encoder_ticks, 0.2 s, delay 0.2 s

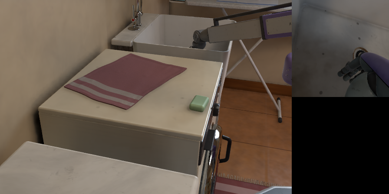R joints -3 68 318 2 -56 -8, 807 60 650, -41 -7 -91, 89 16 -42, 58, tips 15 11 122, 21 84 123, 4 84 123, -13 85 119, -27 86 105. Torso joints 667. Camera -562 1082 1448, 77 -41 -48, -47 -88 0
2013,2827,318,2076,1408,1954,58,15,11,122,21,84,123,4,84,123,-13,85,119,-27,86,105,667

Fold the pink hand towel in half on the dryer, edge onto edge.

2012,2902,296,2098,1406,1913,58,15,11,122,21,84,123,4,85,123,-13,85,119,-27,86,105,667
